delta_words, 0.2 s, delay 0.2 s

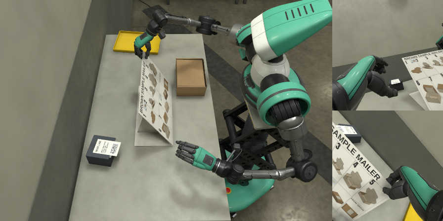R -115 955 1140, 6 100 0, -96 6 -27, 0, tips 16 38 124, 21 54 126, 4 51 124, -12 48 121, -27 51 109. L 76 1003 620, -69 46 56, 58 81 5, 69, tips 15 1 125, 19 -95 126, 4 -71 119, -12 -77 119, -27 -85 110. Base. Camera 1208, 0 77 63, 100 0 0

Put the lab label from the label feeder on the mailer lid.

R left 1 down 2 tipaway 0 open 1t498519492i499486494m500498499r500499499l499500500 L right 0 open 3t500512498i496490498m501528460r503537448l506546451
